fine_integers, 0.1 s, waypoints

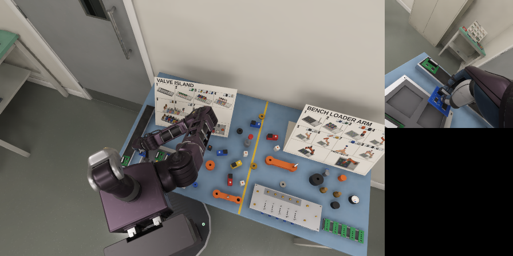R 358 -18 898, 0 0 -100, 68 73 0, 7, tips 13 29 104, 19 49 106, 5 49 105, -9 34 48, -18 34 43. Base. Camera -136 -143 2076, 39 -13 -91, -39 -92 -3
35752,-1826,89774,11489,29221,19,743,1286,2891,10438,1934,4904,10566,548,4883,10532,-858,3439,4780,-1773,3350,4325,0,0,0

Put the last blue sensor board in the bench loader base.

31772,-620,88160,11288,29279,-88,0,1381,4068,10014,1831,4246,10351,468,4273,10317,-876,3456,4761,-1735,3353,4314,13,23,6
